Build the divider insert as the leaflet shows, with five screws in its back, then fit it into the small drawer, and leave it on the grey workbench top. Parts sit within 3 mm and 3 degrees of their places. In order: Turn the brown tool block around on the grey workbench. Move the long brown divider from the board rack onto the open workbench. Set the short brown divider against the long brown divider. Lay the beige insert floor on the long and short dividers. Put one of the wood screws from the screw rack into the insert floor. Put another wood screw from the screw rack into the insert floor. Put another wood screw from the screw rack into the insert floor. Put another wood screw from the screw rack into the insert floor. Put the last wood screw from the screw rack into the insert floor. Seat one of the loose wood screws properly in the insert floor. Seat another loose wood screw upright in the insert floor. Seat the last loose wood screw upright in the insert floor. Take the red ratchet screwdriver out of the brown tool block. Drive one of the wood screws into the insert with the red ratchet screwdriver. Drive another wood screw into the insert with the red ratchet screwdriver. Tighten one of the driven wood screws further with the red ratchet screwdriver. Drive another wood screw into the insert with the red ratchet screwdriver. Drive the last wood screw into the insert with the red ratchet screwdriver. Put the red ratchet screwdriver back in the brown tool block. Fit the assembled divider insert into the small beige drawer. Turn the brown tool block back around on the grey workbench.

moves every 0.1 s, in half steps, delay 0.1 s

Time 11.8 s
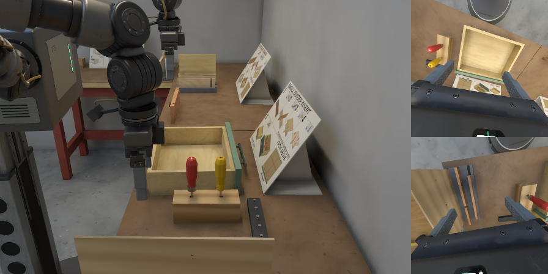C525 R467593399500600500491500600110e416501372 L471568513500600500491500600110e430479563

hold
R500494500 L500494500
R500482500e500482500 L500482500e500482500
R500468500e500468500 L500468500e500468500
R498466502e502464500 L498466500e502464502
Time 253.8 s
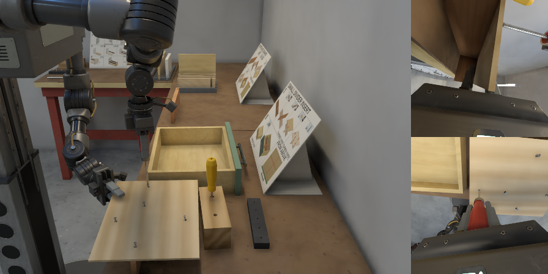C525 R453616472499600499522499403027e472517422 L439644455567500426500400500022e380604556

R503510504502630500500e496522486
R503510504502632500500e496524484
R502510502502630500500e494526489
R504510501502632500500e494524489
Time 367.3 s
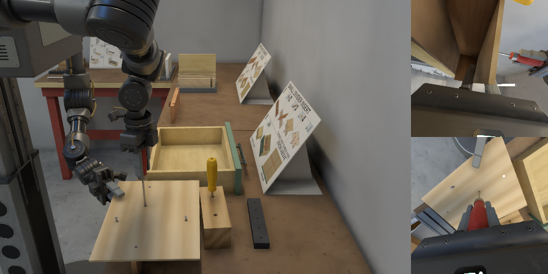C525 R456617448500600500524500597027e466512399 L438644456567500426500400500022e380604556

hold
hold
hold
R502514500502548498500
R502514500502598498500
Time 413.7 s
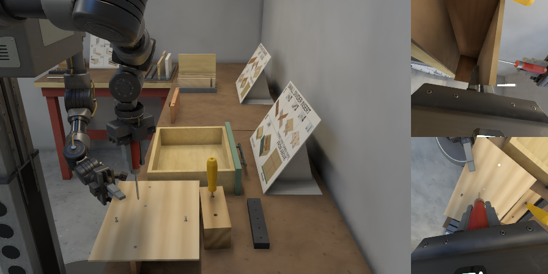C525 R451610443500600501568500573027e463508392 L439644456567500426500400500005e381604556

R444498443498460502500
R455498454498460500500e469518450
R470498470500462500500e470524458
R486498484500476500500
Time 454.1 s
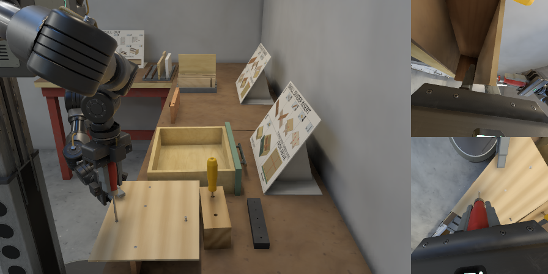C525 R440617431500600499565501576027e451524377 L439644456567500426500400500022e381604556

R500518498502632500500e494514499
R500518500502632500500e495514497
R500518500502632500500e498510500
R500518500500632500500
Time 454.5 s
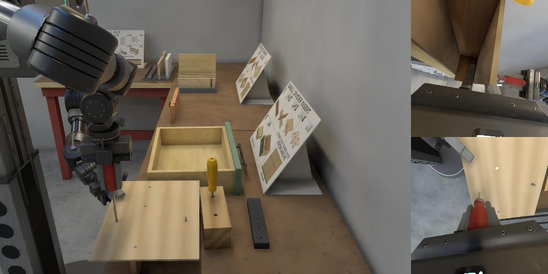C525 R440617431500600499599500487027e451524377 L439644456567500426500400500022e381604556

R500518500502630500500
R500518500502614500500
R500518500502594500500
R500518500502580500500
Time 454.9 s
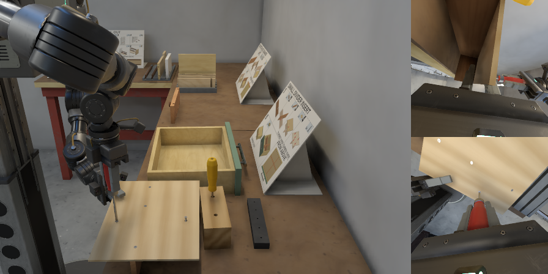C525 R440617431500600499565499424027e451524377 L439644456567500426500400500022e381604556

R500518500502580500500
R500518500500580500500e500510500
R502518500500580500500e500510500
R502518500502578502500e496506499
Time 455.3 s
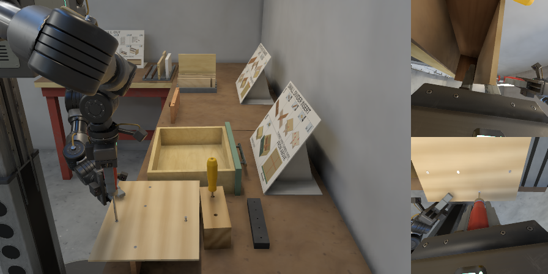C525 R440618432500600499517499401027e452524377 L439644456567500426500400500022e381604556

R502518500502578502500
R502518500502580500500
R500518500502580500500
R500518500502574500500
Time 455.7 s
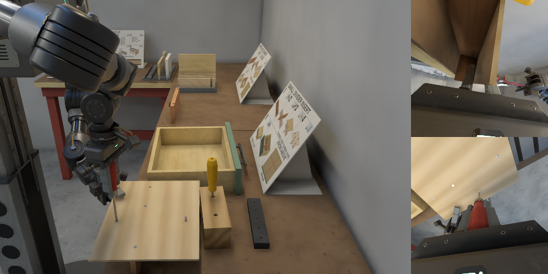C525 R440618432500600500460500409027e452524378 L439644456567500426500400500022e381604556

R500516500502566500500
R502516500502544502500
hold
hold
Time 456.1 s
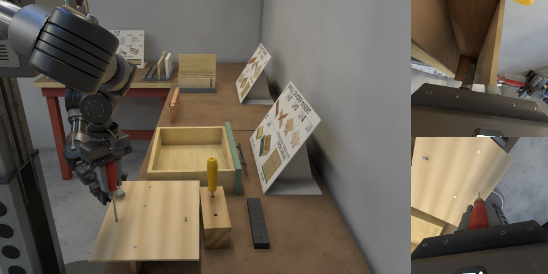C525 R440618432500600500431500428027e451524377 L439644456567500426500400500022e381604556

R500516500
R500516500500502500500
hold
hold
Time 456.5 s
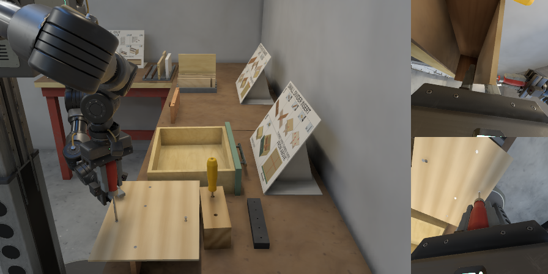C525 R440618432500600500429500429027e452524378 L439644456567500426500400500022e381604556

hold
R500518500502530500500
R500518500502560500500e495512497
R500518500502576500500e498508498
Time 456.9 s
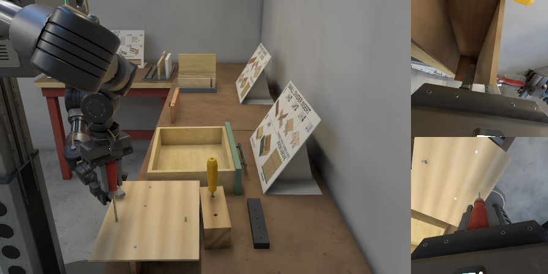C525 R440618432500600499425500434027e452524378 L439644456567500426500400500022e381604556

R500518500502580500500
R500518500502580500500
R502516500502574502500
R502516500502550502500
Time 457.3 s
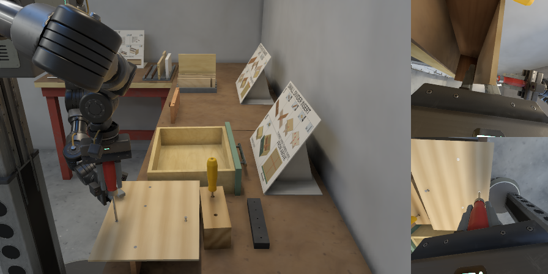C525 R440618432501600499402501479027e452524378 L439644456567500426500400500022e381604556

hold
hold
hold
R500516500502522500500
